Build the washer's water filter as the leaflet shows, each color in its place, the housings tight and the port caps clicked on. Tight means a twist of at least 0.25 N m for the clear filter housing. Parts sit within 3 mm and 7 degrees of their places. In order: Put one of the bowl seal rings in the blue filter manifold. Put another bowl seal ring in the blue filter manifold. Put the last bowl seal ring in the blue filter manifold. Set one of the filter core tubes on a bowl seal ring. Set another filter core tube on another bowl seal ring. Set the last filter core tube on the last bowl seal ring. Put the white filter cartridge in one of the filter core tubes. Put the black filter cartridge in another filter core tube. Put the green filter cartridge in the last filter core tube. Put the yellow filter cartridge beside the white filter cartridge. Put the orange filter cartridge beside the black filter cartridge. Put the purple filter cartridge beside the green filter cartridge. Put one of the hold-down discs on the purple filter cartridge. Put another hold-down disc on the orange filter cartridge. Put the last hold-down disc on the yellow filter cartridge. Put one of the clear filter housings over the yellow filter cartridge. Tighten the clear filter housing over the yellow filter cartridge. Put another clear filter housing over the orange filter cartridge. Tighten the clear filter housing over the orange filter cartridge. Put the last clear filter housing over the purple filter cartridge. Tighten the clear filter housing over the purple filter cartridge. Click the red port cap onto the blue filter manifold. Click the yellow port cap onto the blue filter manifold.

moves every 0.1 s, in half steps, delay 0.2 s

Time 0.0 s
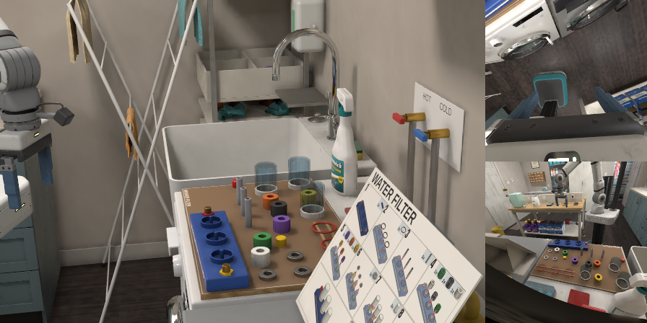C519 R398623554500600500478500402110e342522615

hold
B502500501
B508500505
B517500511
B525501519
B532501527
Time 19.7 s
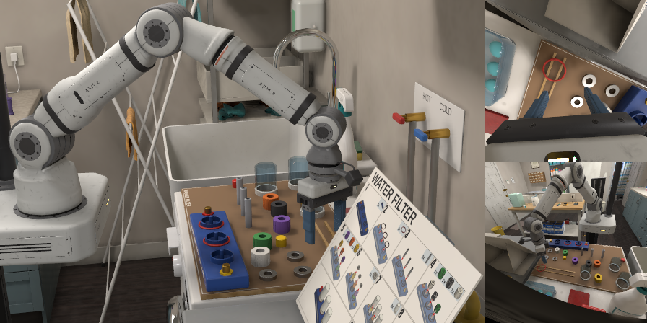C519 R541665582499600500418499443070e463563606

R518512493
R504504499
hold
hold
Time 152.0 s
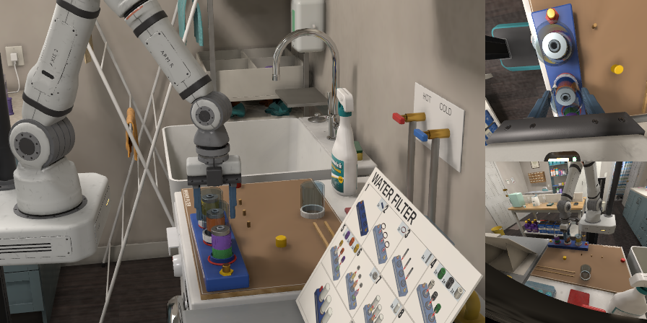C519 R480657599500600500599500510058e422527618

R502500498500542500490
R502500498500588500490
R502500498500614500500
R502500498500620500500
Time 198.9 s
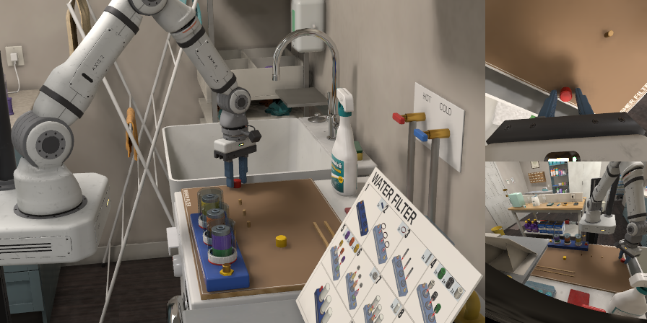C519 R489676699500600500426500433035e440545667

hold
hold
R498498498
R499484496
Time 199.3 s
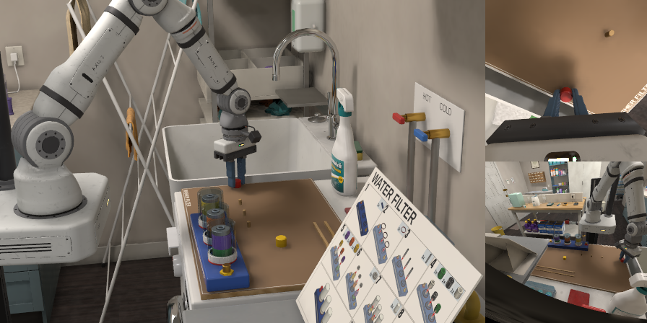C519 R489676699500600500426500433022e440545667

R496464487
R490440459
R484424429
R476434405
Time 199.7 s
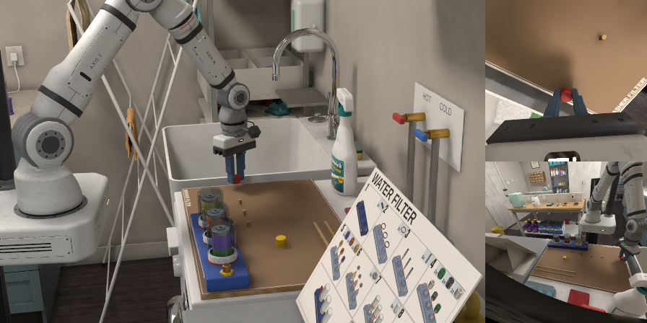C519 R488669695500600500426500433022e436540663

R473456391
R472480384
R471494382
R468500383
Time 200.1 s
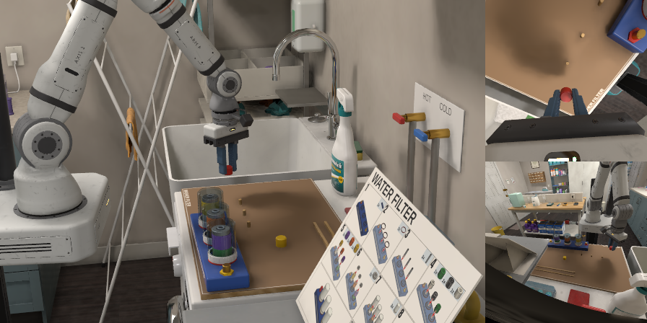C519 R483659672500600500426501433022e426530648

R470500386
R472502388
R476508397
R481514423
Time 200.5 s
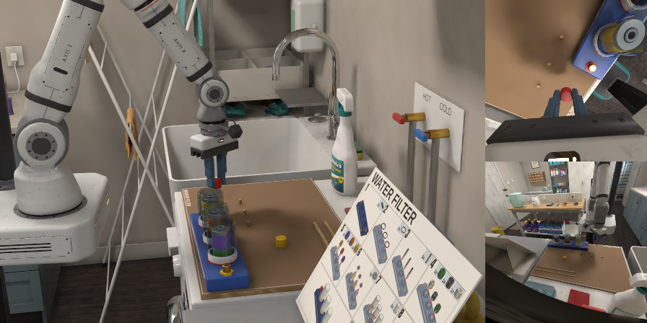C519 R476659648500600501426501433022e421526637

R489520453
R494520478
R500514492
R500506498
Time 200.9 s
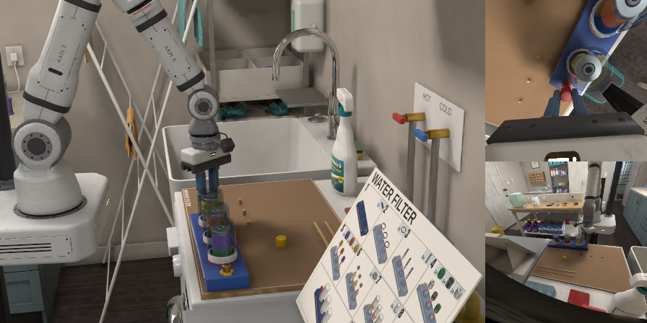C519 R473662636500600500426500433022e422526633

hold
hold
R500502502
R500508502
R500510502
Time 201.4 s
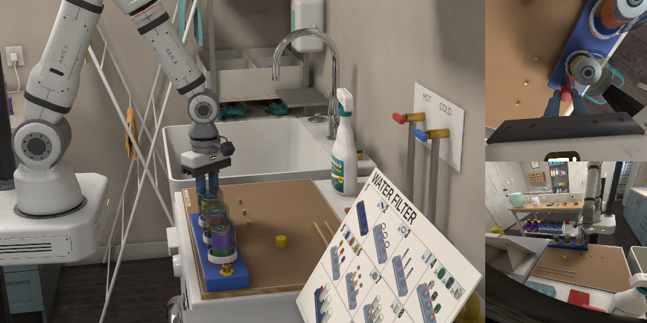C519 R473663636500600500426500433022e423527633

R500512500
R498512500
R500512500
R500510500
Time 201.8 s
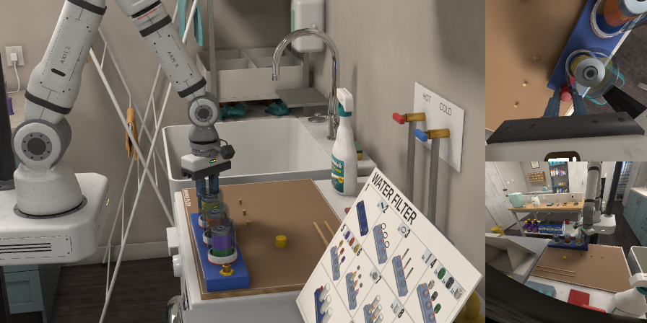C519 R473666636500600500426500433022e425528633

R500510500
R500510500
R500512500
R500512500
